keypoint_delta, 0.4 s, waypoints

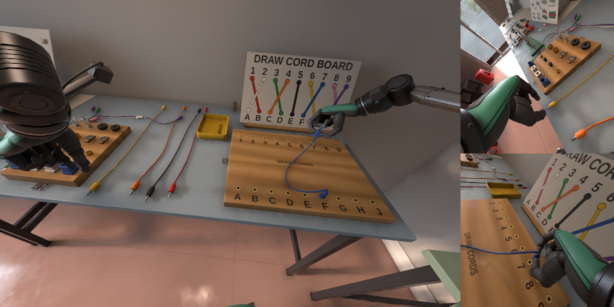R 320 308 436, -26 95 -17, -57 0 82, 2, tips 19 34 106, 21 57 108, 6 45 63, -10 43 56, -22 41 51. L -314 261 219, 0 100 1, 97 0 -24, 12, tips 15 -28 125, 15 -66 125, 6 -43 74, -10 -40 66, -21 -39 60. Base. Camera 1162, 4 69 72, 100 -6 0

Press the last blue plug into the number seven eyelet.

R500500500497500503503500496t501508496i500490494m500500500r500500500l501500500 L480525491497500504505500494t500500500i500501500m500500499r500500498l500500500 B500500500
